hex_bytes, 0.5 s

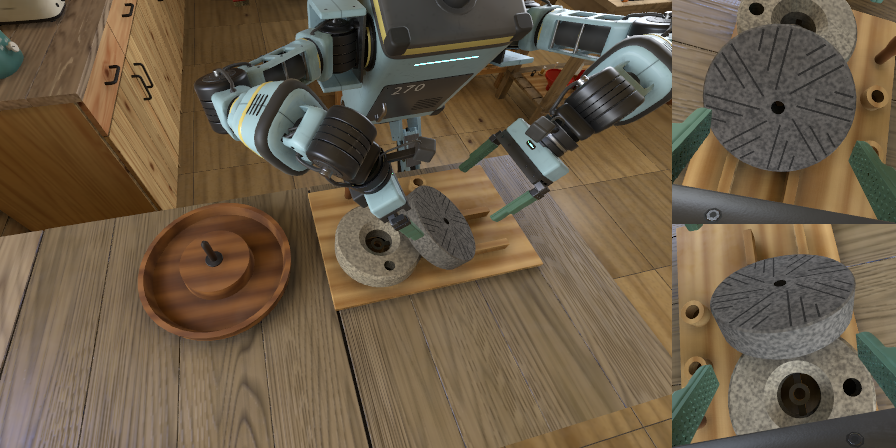R 131 452 335, 56 82 15, 26 0 -97, 110. L 285 455 376, -56 81 -15, -26 0 96, 110. Base. Camera 634, 3 84 54, 100 -3 0

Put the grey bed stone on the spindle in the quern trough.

76B8018E680C7EE87E0005F97C18C880A915803000800800800
